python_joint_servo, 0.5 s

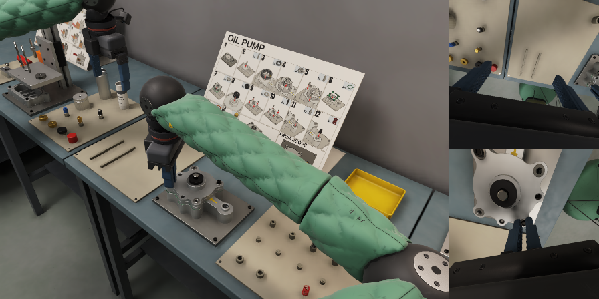R joints 88 23 -81 113 -89 98 152, 627 75 852, 0 0 -100, -88 -47 0, 9. L joints 98 62 -78 110 100 -106 50, 699 361 982, -1 0 -100, 0 -100 0, 110. Torso joints 458. Base. Camera 251 -380 1388, 62 50 -61, 64 -77 3
right.servo_j([1.531, 0.405, -1.412, 1.979, -1.556, 1.712, 2.652])
right.gripper.move(0.009)
left.servo_j([1.704, 1.076, -1.364, 1.922, 1.741, -1.854, 0.879])
left.gripper.move(0.110)
torso.move(0.458)
base.move(0.000, 0.000, 0.000)

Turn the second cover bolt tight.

right.servo_j([1.531, 0.405, -1.413, 1.980, -1.555, 1.713, 2.653])
right.gripper.move(0.016)
